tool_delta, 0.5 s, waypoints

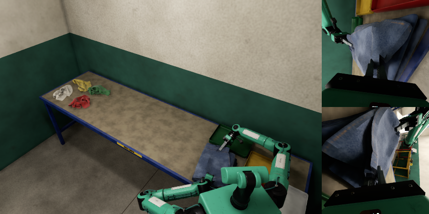R 476 1372 1157, -65 56 -52, -43 -83 -35, 12. L 350 1373 903, 41 56 72, -28 83 -48, 10. Base. Camera 1470, 0 63 78, 100 0 0

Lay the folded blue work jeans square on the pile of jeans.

R500497502500500500495 L500503503500500500496 B500500500
